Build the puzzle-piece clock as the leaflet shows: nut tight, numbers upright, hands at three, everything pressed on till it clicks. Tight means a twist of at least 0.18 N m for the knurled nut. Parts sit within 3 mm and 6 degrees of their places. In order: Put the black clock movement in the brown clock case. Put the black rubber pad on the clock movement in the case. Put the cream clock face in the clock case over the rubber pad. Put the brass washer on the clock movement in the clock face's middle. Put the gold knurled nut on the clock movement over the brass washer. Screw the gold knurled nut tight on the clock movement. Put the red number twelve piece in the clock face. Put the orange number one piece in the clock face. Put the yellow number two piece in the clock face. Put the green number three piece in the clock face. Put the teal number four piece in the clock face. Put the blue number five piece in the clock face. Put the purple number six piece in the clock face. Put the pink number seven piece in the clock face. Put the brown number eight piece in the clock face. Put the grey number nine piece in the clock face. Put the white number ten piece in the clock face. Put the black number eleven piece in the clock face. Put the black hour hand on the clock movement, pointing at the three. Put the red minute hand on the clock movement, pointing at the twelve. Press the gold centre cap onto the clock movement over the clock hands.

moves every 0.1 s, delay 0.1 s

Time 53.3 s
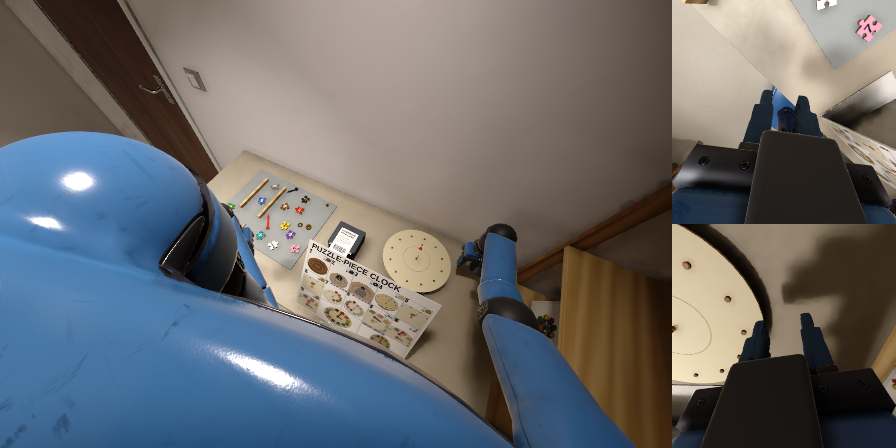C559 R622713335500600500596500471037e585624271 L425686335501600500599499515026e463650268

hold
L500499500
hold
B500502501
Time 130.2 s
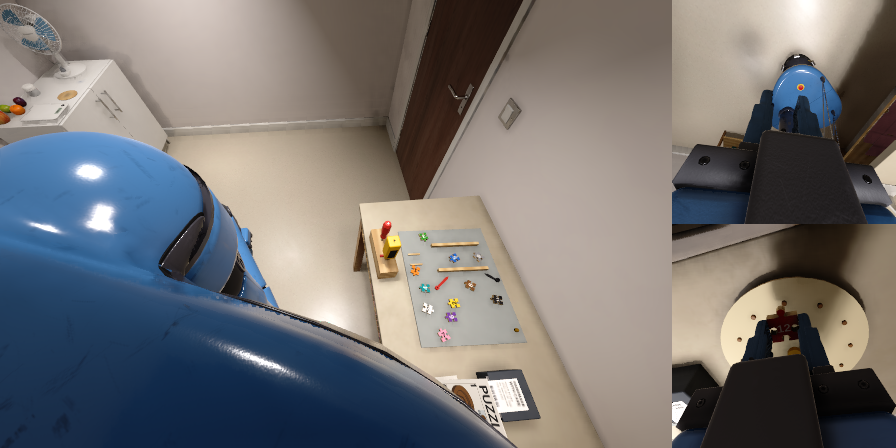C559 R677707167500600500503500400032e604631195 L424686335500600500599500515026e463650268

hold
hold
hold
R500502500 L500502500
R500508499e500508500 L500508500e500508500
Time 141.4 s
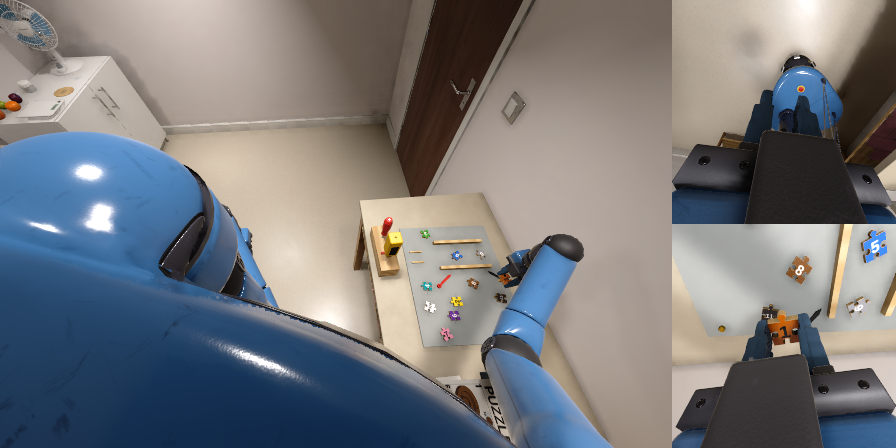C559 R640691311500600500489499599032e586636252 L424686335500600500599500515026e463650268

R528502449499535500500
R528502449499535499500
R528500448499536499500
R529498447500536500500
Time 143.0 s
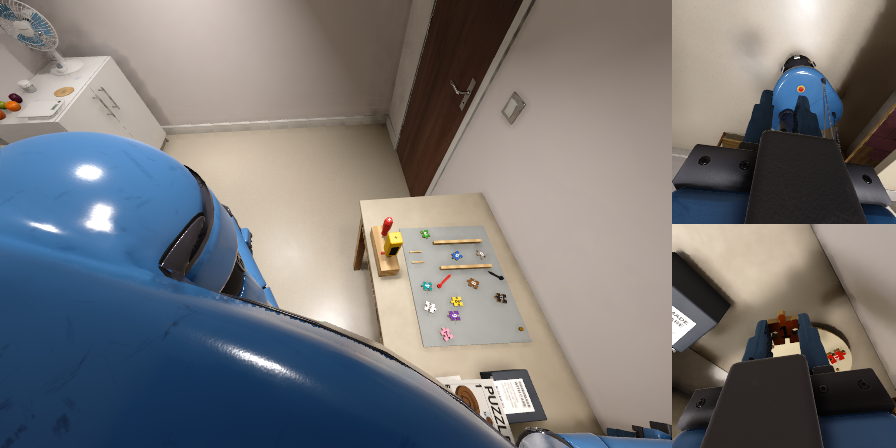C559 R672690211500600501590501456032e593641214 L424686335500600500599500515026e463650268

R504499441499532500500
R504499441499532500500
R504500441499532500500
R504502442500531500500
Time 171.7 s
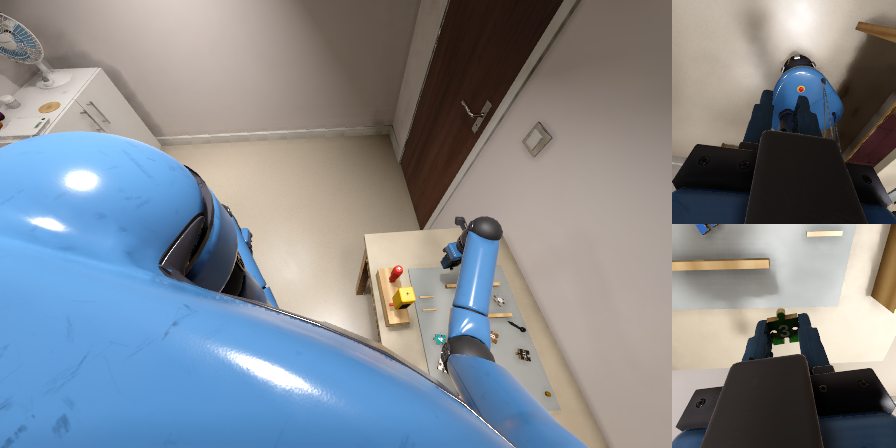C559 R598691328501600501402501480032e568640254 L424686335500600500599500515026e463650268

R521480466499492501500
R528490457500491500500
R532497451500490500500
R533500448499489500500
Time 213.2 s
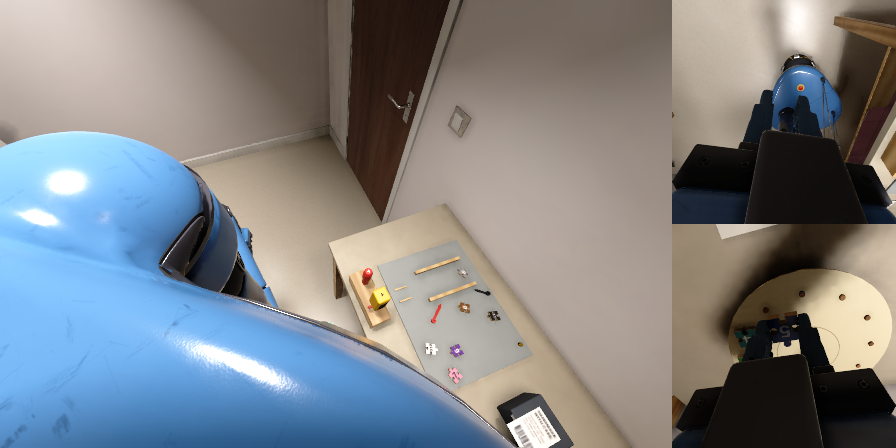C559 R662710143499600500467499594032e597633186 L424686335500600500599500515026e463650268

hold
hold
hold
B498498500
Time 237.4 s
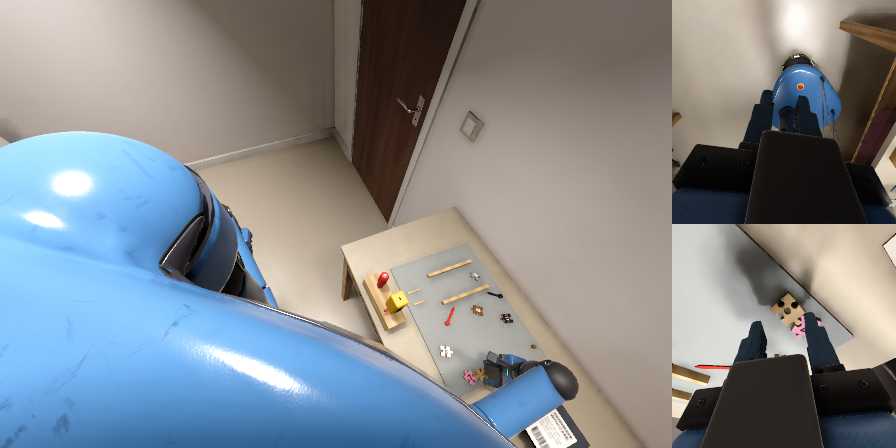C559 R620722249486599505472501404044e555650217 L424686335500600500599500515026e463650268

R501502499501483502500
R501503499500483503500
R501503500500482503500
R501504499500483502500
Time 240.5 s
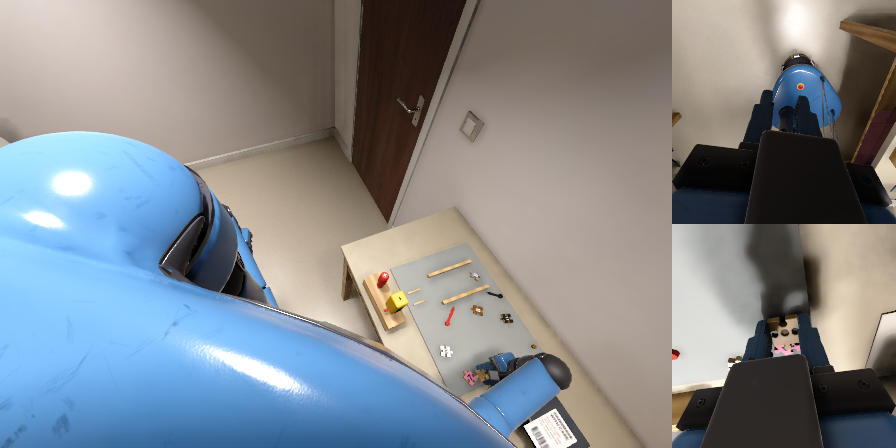C559 R620728248479598497525502403032e562650220 L424686335500600500599500515026e462650268

R492497519500519492500
R490500524500525489500
R489500525499528488500
R492500520499522491500
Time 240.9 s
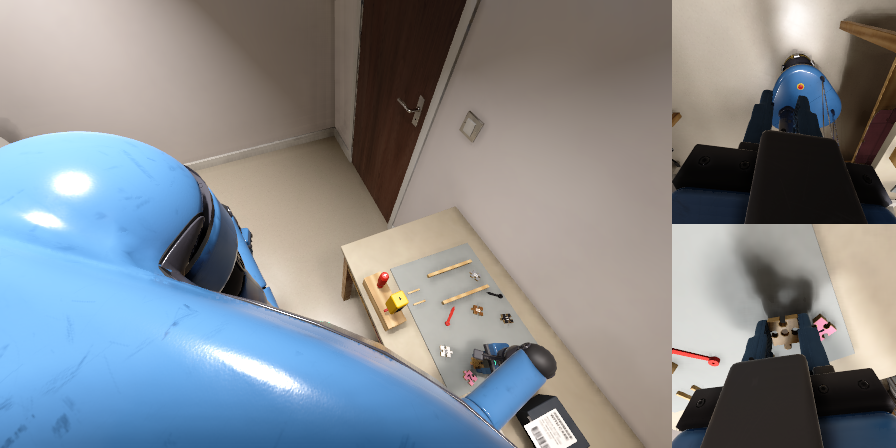C559 R616726257492600500494500400032e555650217 L424686335500600500599500515026e463650268

R495500513499514494500
R498502506499508497500
R500505501
R500509500
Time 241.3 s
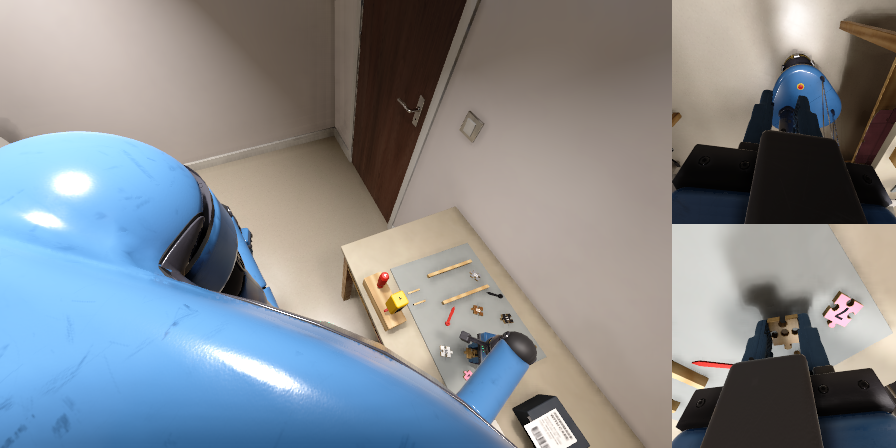C559 R614727262500600499475499403032e552650215 L424686335500600500599500515026e463650268

R500511500
R500509500
R500506500
R500503500
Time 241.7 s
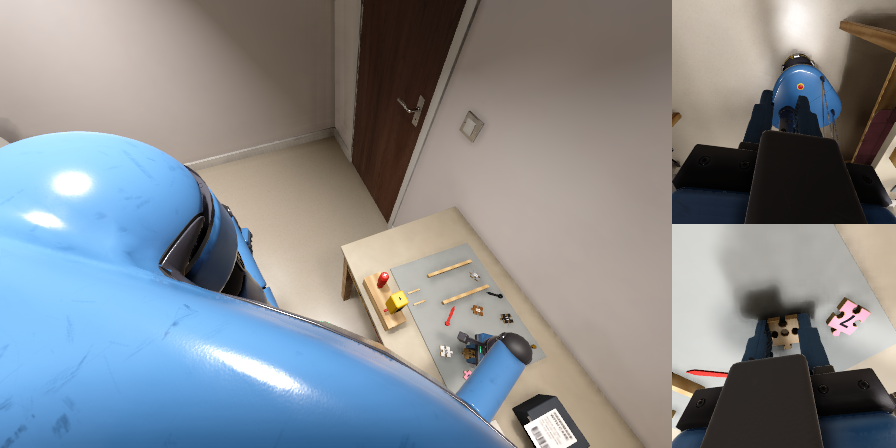C559 R614731262500600499475499403032e553650216 L424686335500600500599500515026e463650268

hold
hold
R500500499500500500510
hold
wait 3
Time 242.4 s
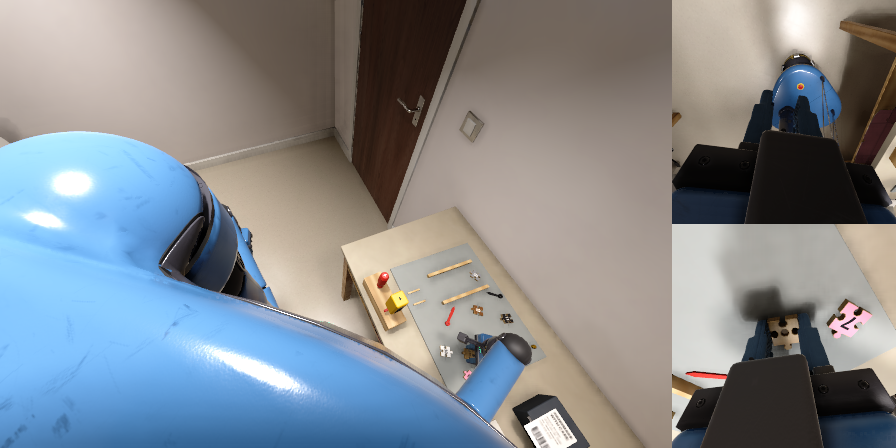C559 R615731262500600499475499403032e553650216 L424686335500600500599500515026e463650268

hold
R500495500
R500487501
R500485501500500498500
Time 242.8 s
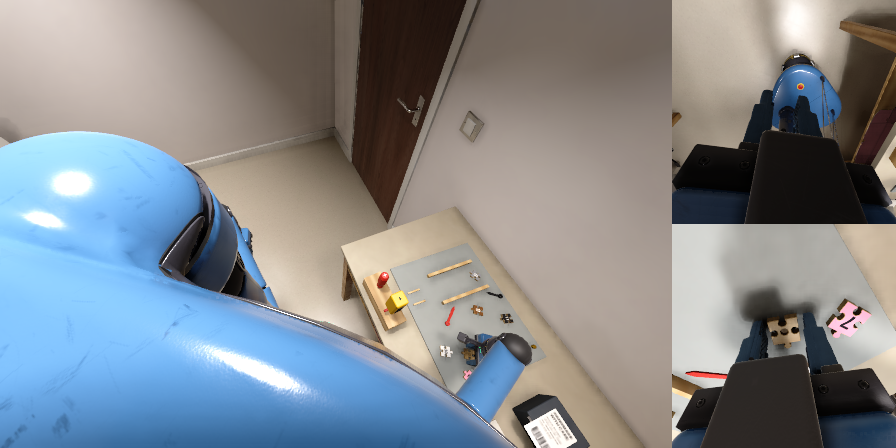C559 R614730262500600499475499403042e553650216 L424686335500600500599500515026e463650268

R499489500499500495505
R498494500497500491500
R497498500496500486500
R498499500496500483497
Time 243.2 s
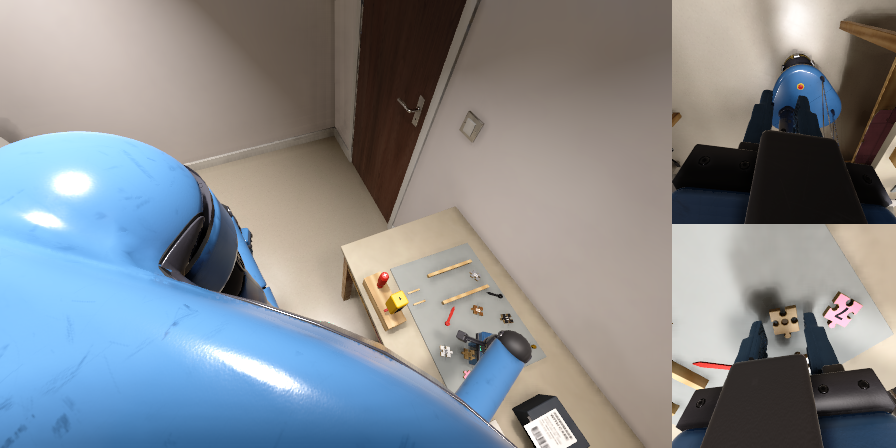C559 R614726262508600497475499403047e550650213 L424686335500600500599500515026e463650268

R497499500496500483500
R497498501496500482500
R497499501496499482500
R497499501496499483500
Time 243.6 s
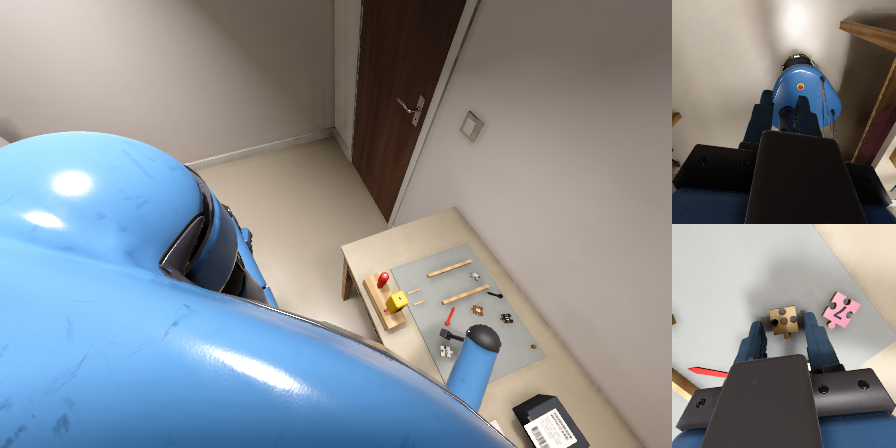C559 R613725262534594491475499403044e546649207 L424686335500600500599500515026e463650268

R498498501496500483500
R497498500496500483500
R496499500496500484500
R498500500496500487500
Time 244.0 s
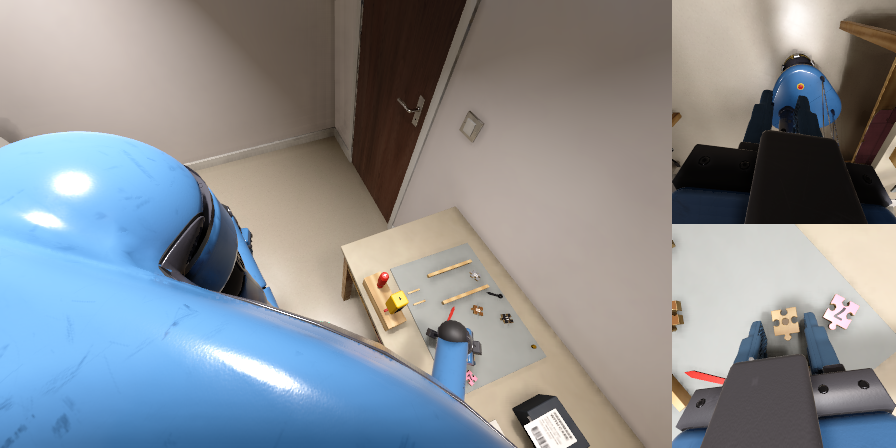C559 R612724262557581485475500403044e547649203 L424686335500600500599500515026e463650268

R501502500498500491500
R504506499499500496500
R507510498
R507511498500500500500
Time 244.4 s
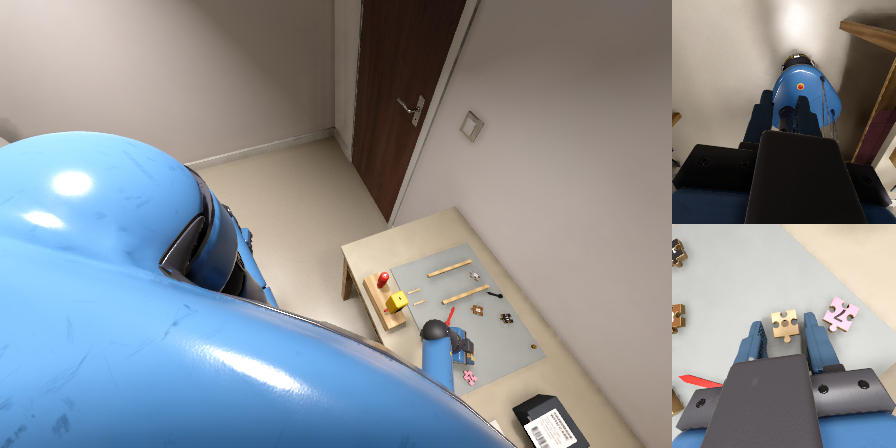C559 R612726262568571482475499403044e549649204 L424686335500600500599500515026e463650268

R505508499
R502504500
hold
R500500500
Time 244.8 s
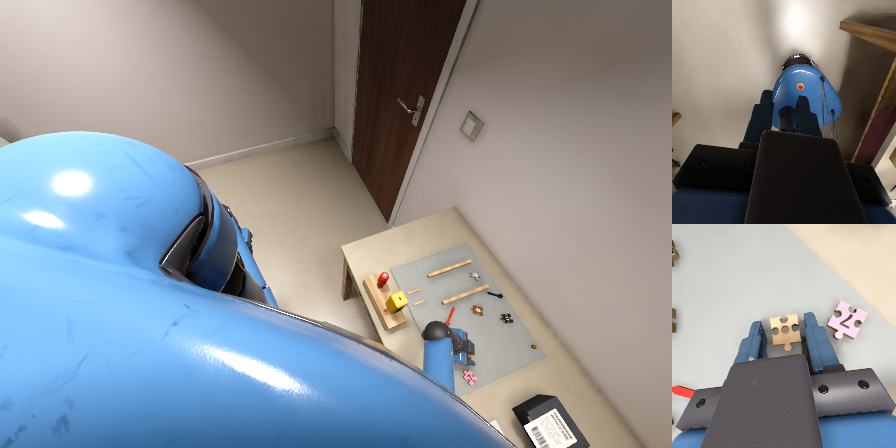C559 R614729262568571482475499403044e549650206 L424686335500600500599500515026e463650268

R500500500500500500484
hold
hold
hold
hold
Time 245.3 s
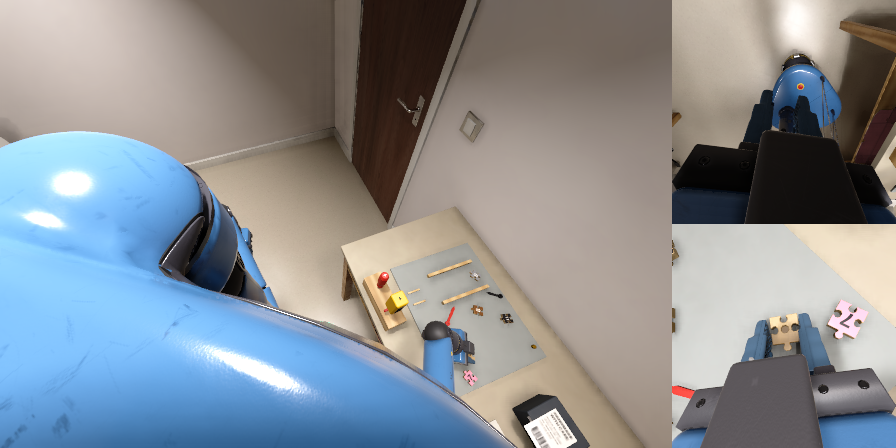C559 R614729262568571482475499403031e549650207 L424686335500600500599500515026e463650268

hold
R500494500501500502500
R501490500501500504500
R501493499502500508500
R500499499503501513500
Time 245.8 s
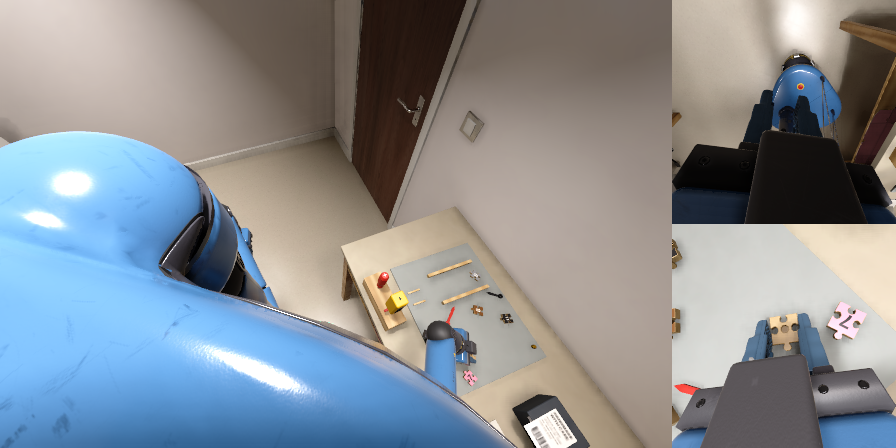C559 R614727262566573483475500403031e549649205 L424686335500600500599500515026e463650268

R500501500504500516500
R500500501505500517500
R500500500505500518500
R500500501504500518500
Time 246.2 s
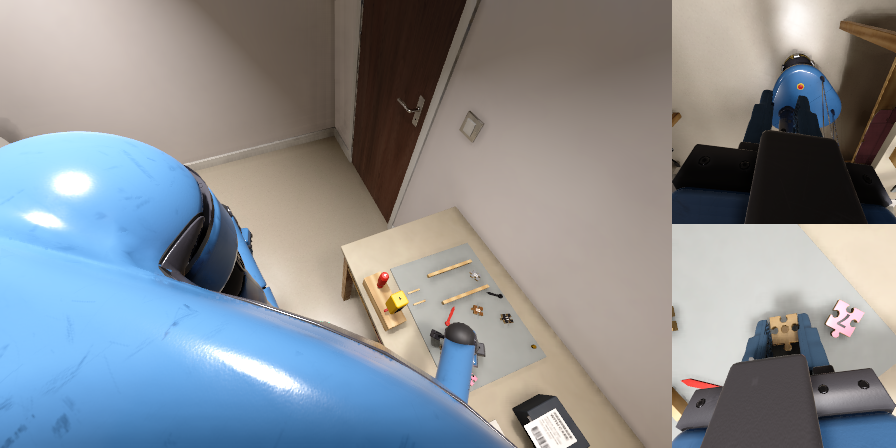C559 R614727262548587487475500403031e546649205 L424686335500600500599500515026e463650268

R500500501504500517500
R500500500504500517500
R500499500504500518500
R499499500504500518500
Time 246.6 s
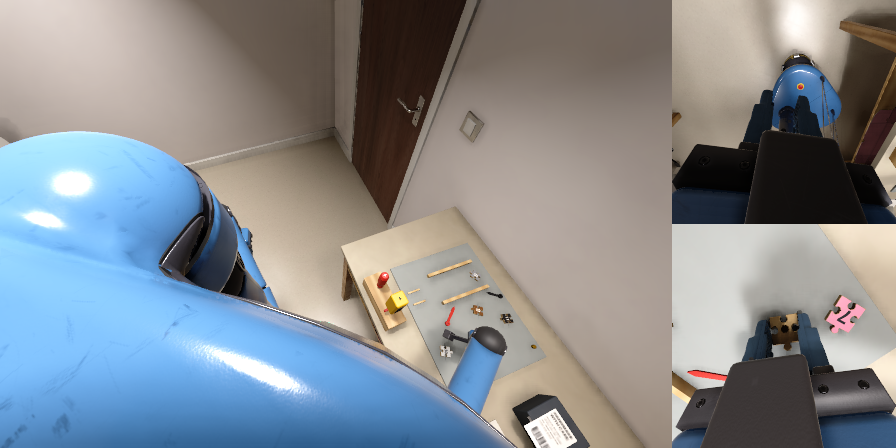C559 R614727262523597494475500403031e547650210 L424686335500600500599500515026e463650268

R499498500504500518500
R500498500504500518500
R500498500504500518500
R499497500504500518500
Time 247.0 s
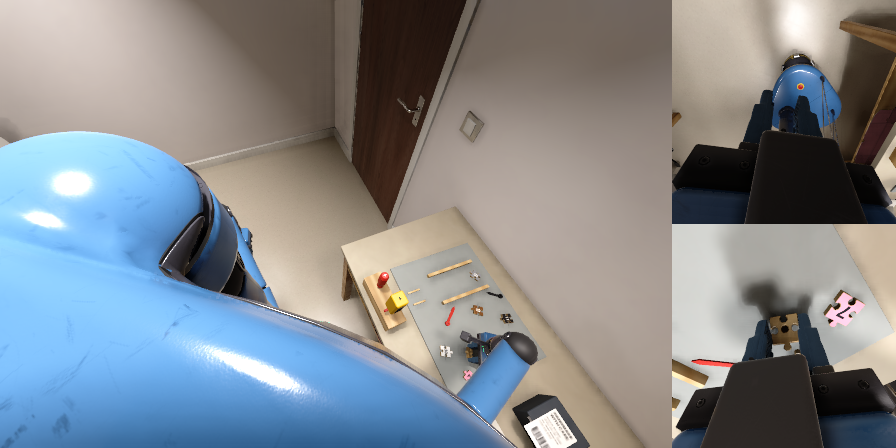C559 R614727262495600501476500403031e554650216 L424686335500600500599500515026e463650268

R499497500504500518500
R499497500504500518500
R499497500504500517500
R499497500505500517500
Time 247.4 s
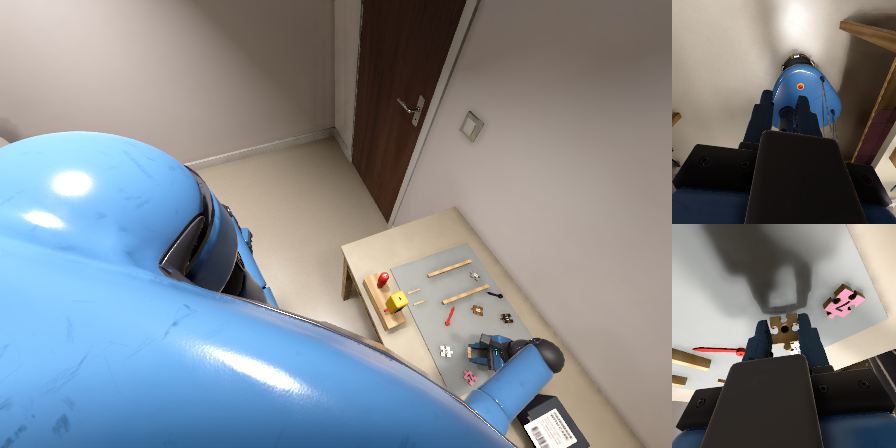C559 R614725262468594507476499403031e564649222 L424686335500600500599500515026e463650268

R500496500505501518500
R500495500504500518500
R501496499503500516500
R501497499503500514500
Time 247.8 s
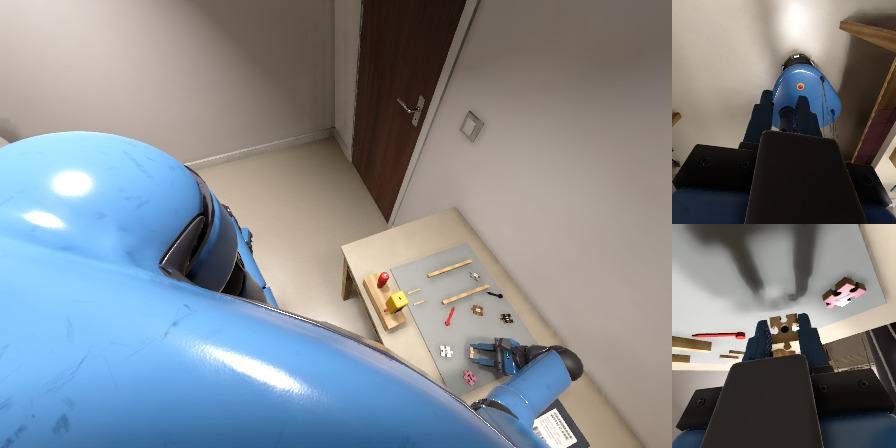C559 R613724262443581514476500403031e578646226 L424686335500600500599500515026e463650268

R500499500502500509500
R500503500501500505500
R499508499
R500511499
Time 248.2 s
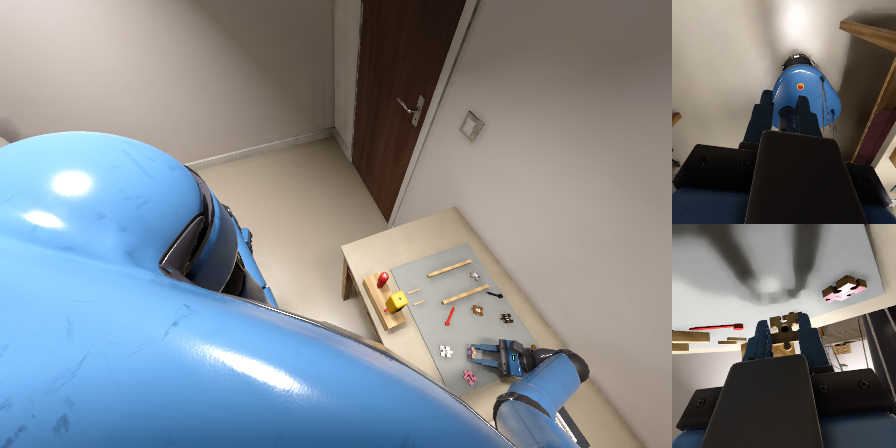C559 R613724262431571517476499403031e589642229 L424686335500600500599500515026e462650268

R500509499
R501506500
hold
hold
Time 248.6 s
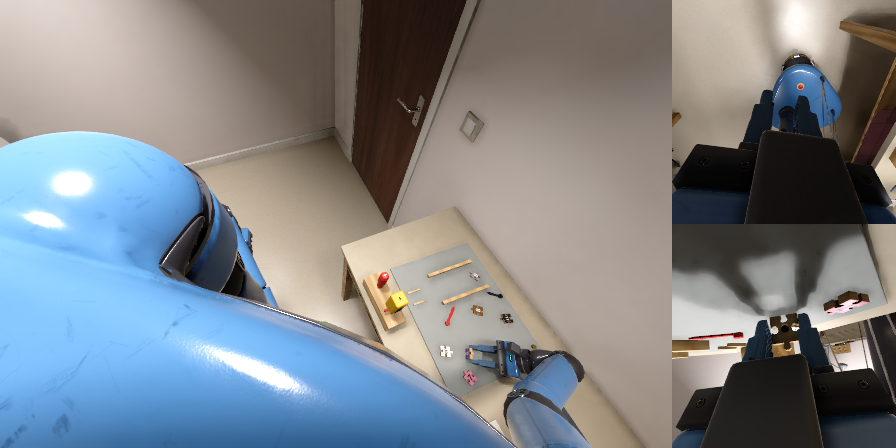C559 R613728262431571517476499403031e593640230 L424686335500600500599500515026e463650268

hold
hold
R499500500500500500514
R499500500500500500512
R500500500
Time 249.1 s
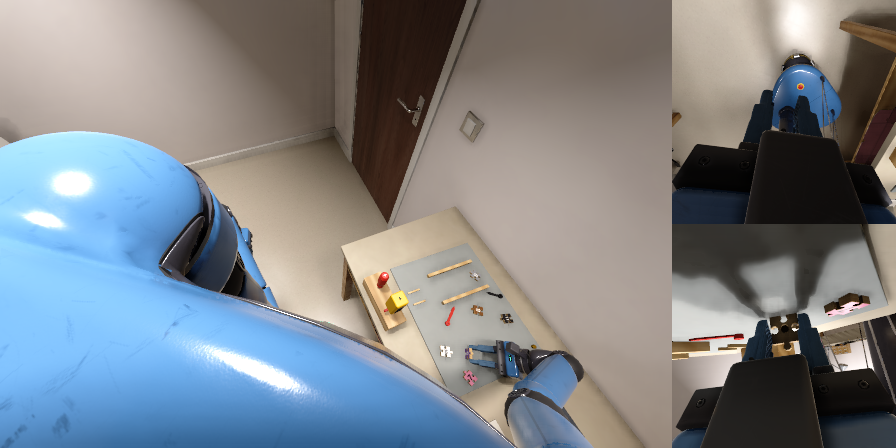C559 R613728262432571517476499403031e593640230 L424686335500600500599500515026e463650268

hold
hold
hold
R500500500500500499500
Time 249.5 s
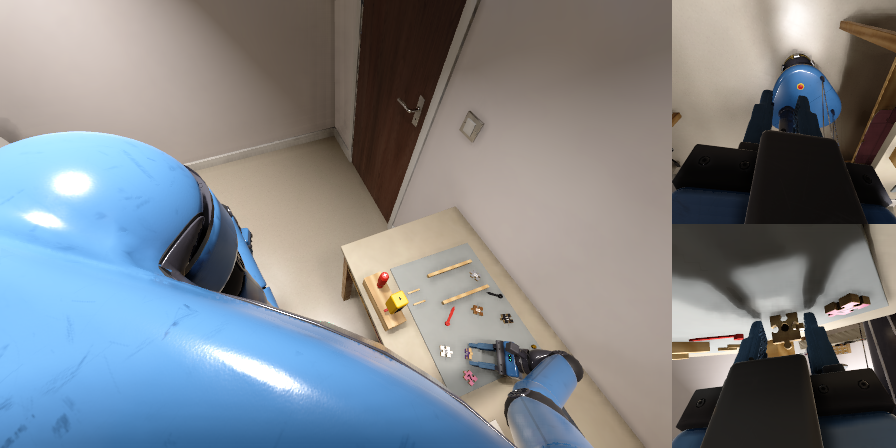C559 R613728262432571517476499403043e592640230 L424686335500600500599500515026e463650268

R500500500499500496500
R499501501498500492500
R498501501497500488500
R497500500496500485500
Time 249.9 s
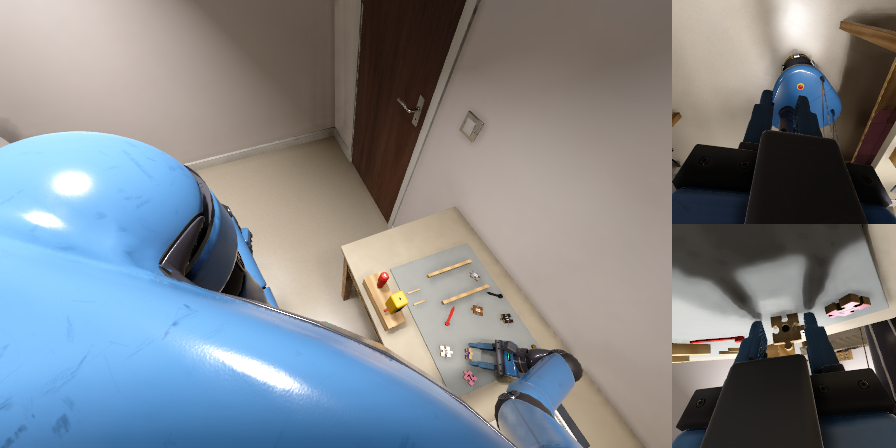C559 R613728262436575516475499403043e587643229 L424686335500600500599500515026e462650268

R498500500496500484500
R498501500496500483500
R499501500496500483500
R499500500496500483500
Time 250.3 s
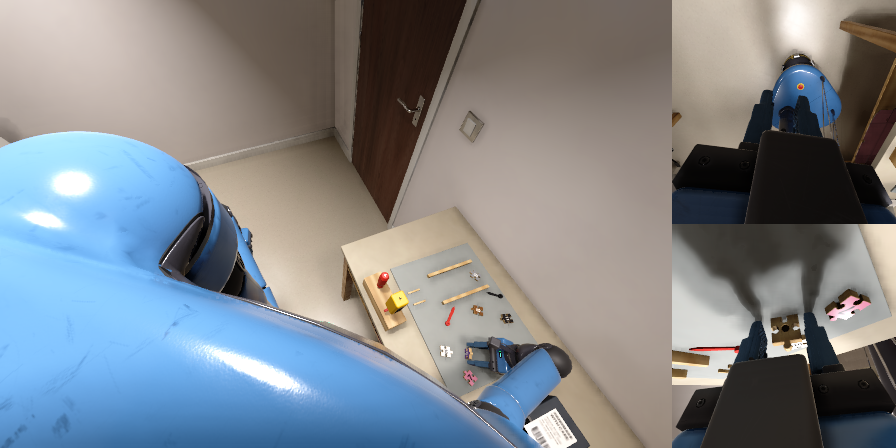C559 R613729262457590510475499403043e571648224 L424686335500600500599500515026e463650268

R499500501496500483500
R499500501496500483500
R499499500496500483500
R499499500496500483500
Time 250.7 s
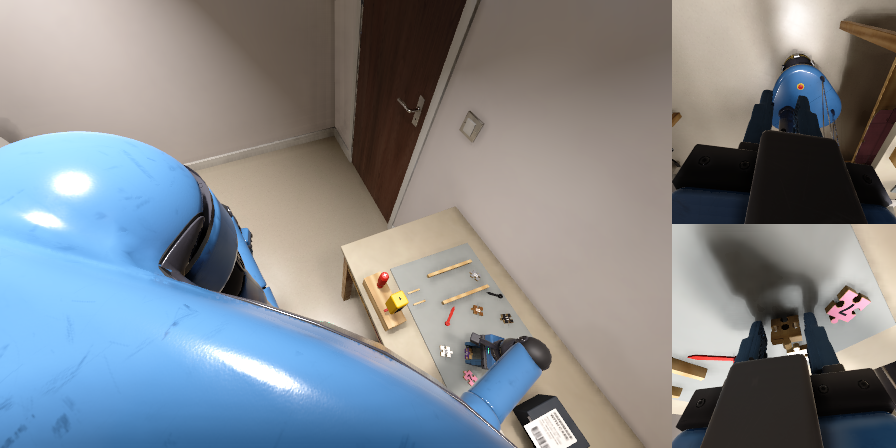C559 R612729262482598504475499403043e558650219 L424686335500600500599500515026e463650268

R499500500496500483500
R500501500496500483500
R500501500496500483500
R499501500496500483500
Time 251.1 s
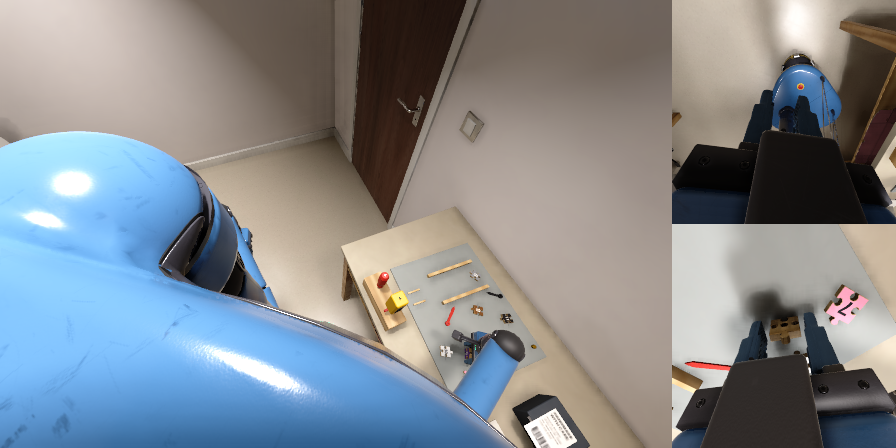C559 R612728262508600497475499403043e549650213 L424686335500600500599500515026e463650268

R499500500496500483500
R499500500496500483500
R499500501496500483500
R499500500495500483500
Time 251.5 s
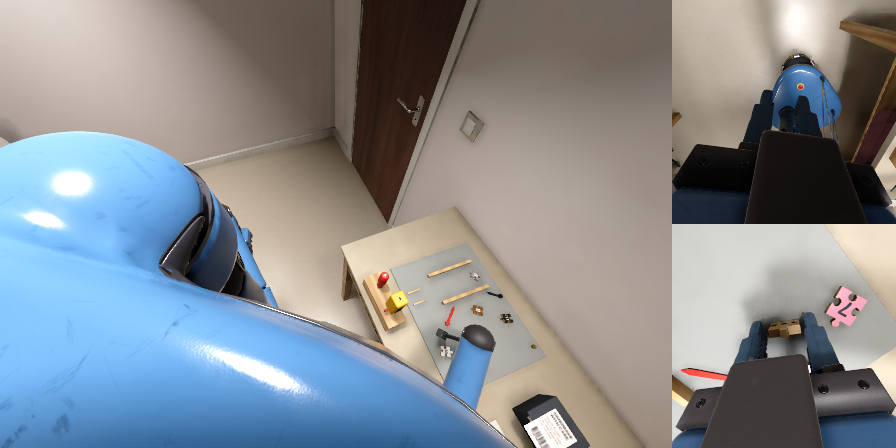C559 R612729263534594491475500403043e546650207 L424686335500600500599500515026e463650268

R499500500495500483500
R498500501496500484500
R498499501496500484500
R499498501497500487500
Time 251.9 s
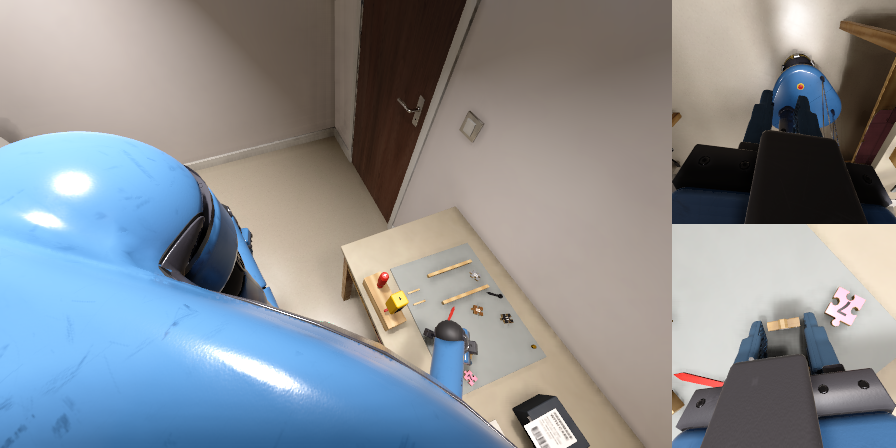C559 R611729263557581484475499403043e548649205 L424686335500600500599500515026e463650268

R500498500498499491500
R500499499499499495500
R499500500500500498500
hold
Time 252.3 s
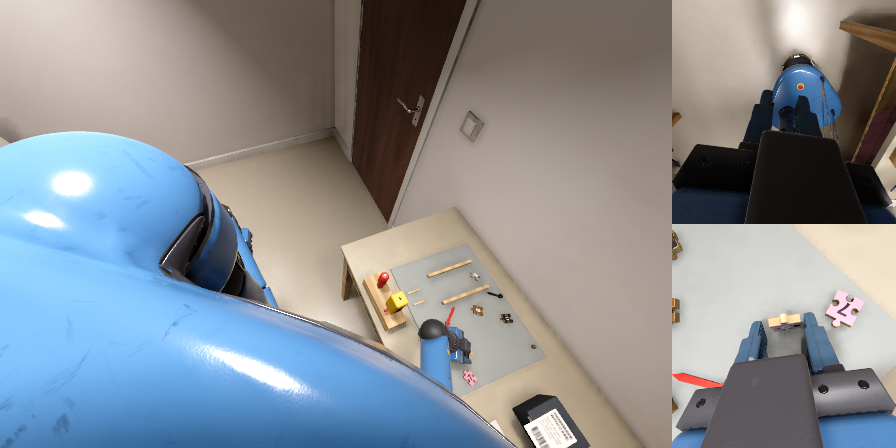C559 R611728263568571482475500403043e550650205 L424686335500600500599500515026e463650268

R500500500
R501500500500500500485
hold
hold
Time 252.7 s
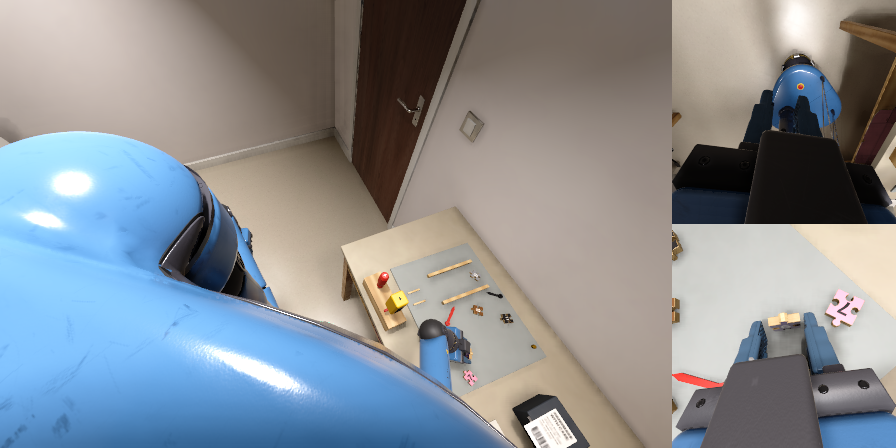C559 R611728263569570482475500403043e550650206 L424686335500600500599500515026e463650268

hold
hold
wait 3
R500494499500500502500
R499490499501500504500
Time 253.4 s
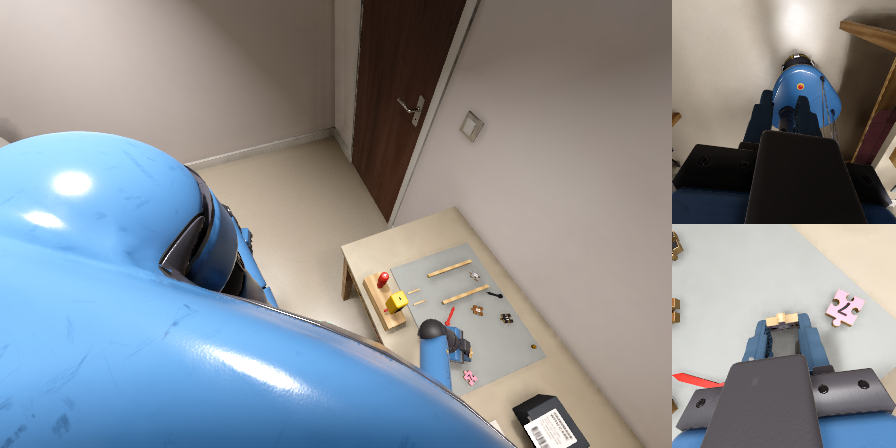C559 R611728263569570482475500403032e550650206 L424686335500600500599500515026e463650268

R499494499502500508500
R500499499503500512500
R501501500504501515500
R501501500504501517500
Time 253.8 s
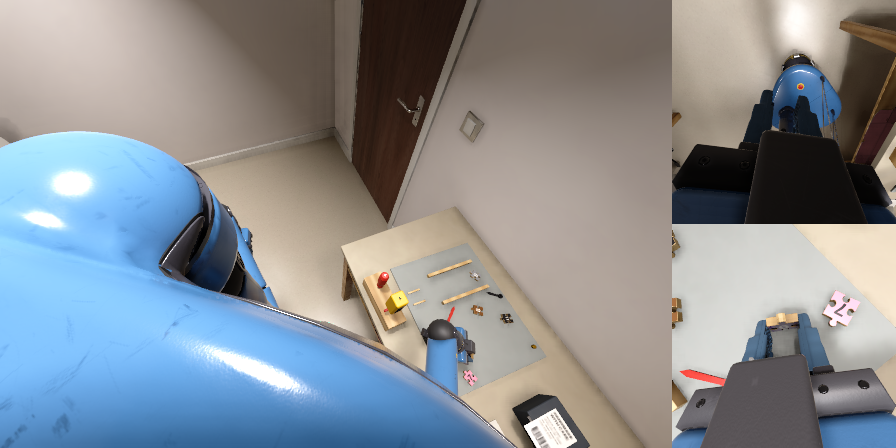C559 R611726263560579485475500403032e548649203 L424686335500600500599500515026e463650268

R500501500504500517500
R500501499504500517500
R500501500504500517500
R500500501504500517500
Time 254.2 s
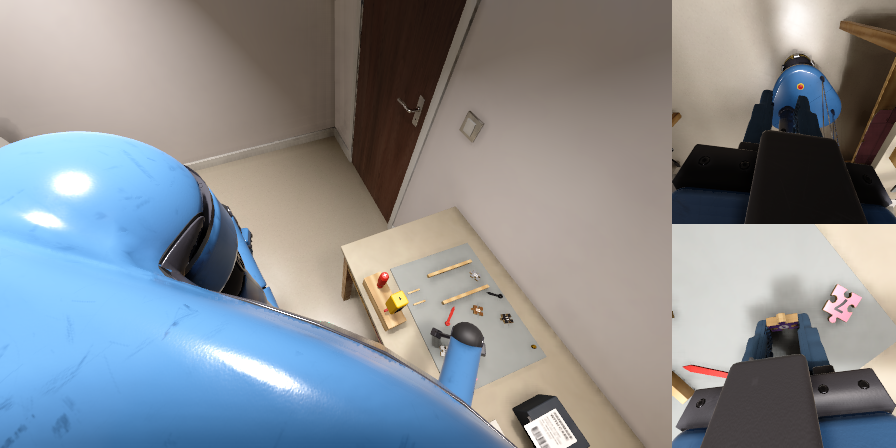C559 R611726262537592490475499403032e546649205 L424686335500600500599500515026e463650268

R499500500504500517500
R499500500504500517500
R499499501504500517500
R499499500504500517500
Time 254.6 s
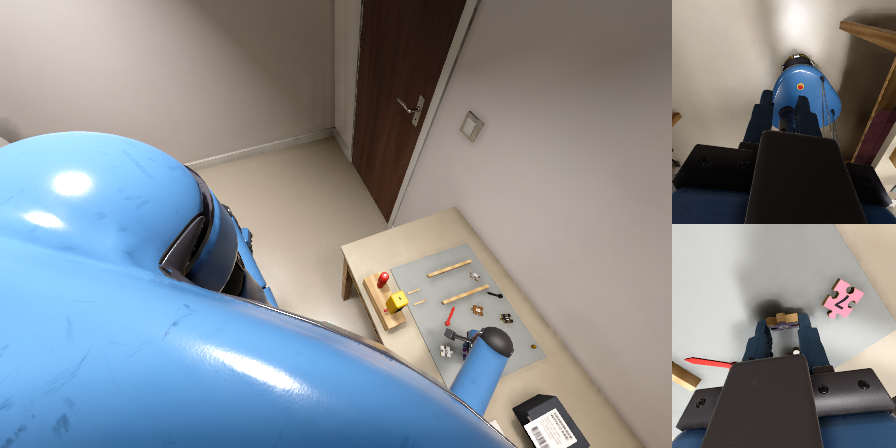C559 R610726263512599496475499403032e548650211 L424686335500600500599500515026e463650268

R500499500504500517500
R500498500504500517500
R500498500504500517500
R499498500504500517500
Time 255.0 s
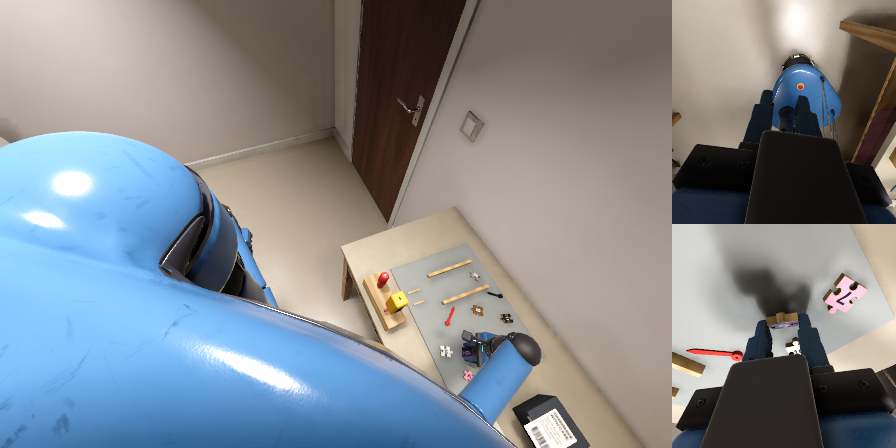C559 R610726263485599503475499403032e555650217 L424686335500600500599500515026e463650268

R499497500504500517500
R499497500504500517500
R500497500504500517500
R500497500504500517500
